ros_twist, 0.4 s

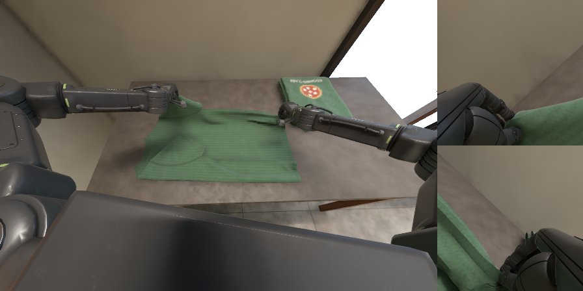R 625 -204 68, 27 4 -96, 95 17 27, 0, tips 15 38 102, 17 49 106, 5 46 105, -11 41 102, -23 43 92. L 581 272 141, 34 6 -94, -92 -17 -35, 0, tips 14 -37 102, 18 -48 106, 1 -44 104, -11 -40 102, -23 -42 92. Base. Camera 120 11 590, 50 8 -86, 16 -99 0

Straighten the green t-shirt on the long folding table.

right_twist: {linear: {x: -0.034, y: -0.004, z: 0.008}, angular: {x: 0.01, y: -0.14, z: 0.00}}
right_gripper: {position: 0.000}
right_thumb: {thumb_x: 0.000, thumb_y: 0.000, thumb_z: 0.000}
right_index: {index_x: 0.000, index_y: 0.000, index_z: 0.000}
right_middle: {middle_x: 0.000, middle_y: 0.000, middle_z: 0.000}
right_ring: {ring_x: 0.000, ring_y: 0.000, ring_z: 0.000}
right_little: {little_x: 0.000, little_y: 0.000, little_z: 0.000}
left_twist: {linear: {x: -0.078, y: -0.011, z: 0.028}, angular: {x: 0.05, y: -0.16, z: 0.00}}
left_gripper: {position: 0.000}
left_thumb: {thumb_x: 0.000, thumb_y: 0.000, thumb_z: 0.000}
left_index: {index_x: 0.000, index_y: 0.000, index_z: 0.000}
left_middle: {middle_x: 0.000, middle_y: 0.000, middle_z: 0.000}
left_ring: {ring_x: 0.000, ring_y: 0.000, ring_z: 0.000}
left_little: {little_x: 0.000, little_y: 0.000, little_z: 0.000}
cmd_vel: {linear: {x: 0.000, y: 0.000}, angular: {z: 0.000}}
